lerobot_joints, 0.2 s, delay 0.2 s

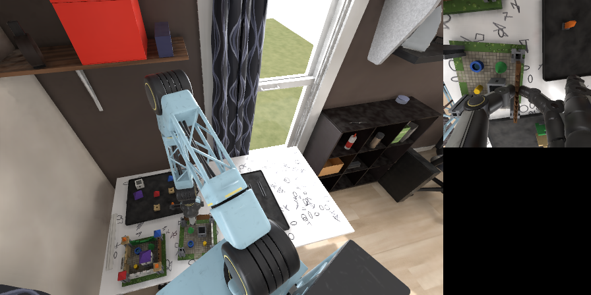R joints 7 62 4 129 26 -14 4, 485 -32 116, 3 -5 -100, 83 -56 5, 2, tips 0 -14 175, 30 105 172, 0 11 177, -30 95 176. Torso joints 724. Base. Camera 4 154 1167, 55 -43 -72, -62 -79 0
{"j1.pos": 6.6, "j2.pos": 61.7, "j3.pos": 3.9, "j4.pos": 128.9, "j5.pos": 26.0, "j6.pos": -13.8, "j7.pos": 3.7, "grip.pos": 1, "thumb_x.pos": 0.0, "thumb_y.pos": -13.9, "thumb_z.pos": 174.5, "index_x.pos": 30.3, "index_y.pos": 105.1, "index_z.pos": 172.2, "middle_x.pos": 0.0, "middle_y.pos": 11.3, "middle_z.pos": 176.5, "ring_x.pos": -30.3, "ring_y.pos": 94.9, "ring_z.pos": 176.4, "t1.pos": 724.4, "forward.pos": 0.0, "left.pos": 0.0, "turn_left.pos": 0.0}

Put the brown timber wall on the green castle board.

{"j1.pos": 6.8, "j2.pos": 62.7, "j3.pos": 4.0, "j4.pos": 128.4, "j5.pos": 25.8, "j6.pos": -14.2, "j7.pos": 3.7, "grip.pos": 0, "thumb_x.pos": 0.0, "thumb_y.pos": -0.3, "thumb_z.pos": 168.6, "index_x.pos": 30.3, "index_y.pos": 107.6, "index_z.pos": 170.3, "middle_x.pos": 0.0, "middle_y.pos": -10.5, "middle_z.pos": 165.9, "ring_x.pos": -30.3, "ring_y.pos": 95.4, "ring_z.pos": 176.4, "t1.pos": 724.4, "forward.pos": 0.2, "left.pos": 0.0, "turn_left.pos": 0.0}
